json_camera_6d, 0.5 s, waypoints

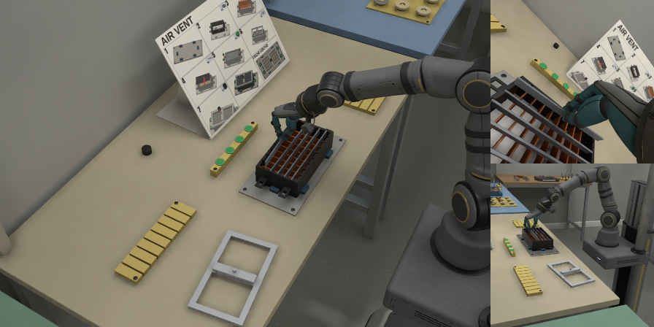R 93 -69 1434, -3 70 72, -81 -44 40, 0, tips 12 32 104, 19 43 106, 6 46 105. Base. Camera 1922, -2 -70 -71
{"arm": {"position": [0.093, -0.069, 1.434], "rotation": [-0.589, 0.568, -0.575, -0.808, -0.437, 0.396], "gripper": 0.000, "thumb": [0.012, 0.032, 0.104], "index": [0.019, 0.043, 0.106], "middle": [0.006, 0.046, 0.105]}, "base": [0.000, 0.000, 0.000]}

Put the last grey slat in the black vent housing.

{"arm": {"position": [0.093, -0.066, 1.439], "rotation": [-0.629, 0.538, -0.562, -0.777, -0.465, 0.424], "gripper": 0.001, "thumb": [0.014, 0.038, 0.103], "index": [0.019, 0.043, 0.105], "middle": [0.005, 0.044, 0.104]}, "base": [0.000, 0.000, 0.000]}
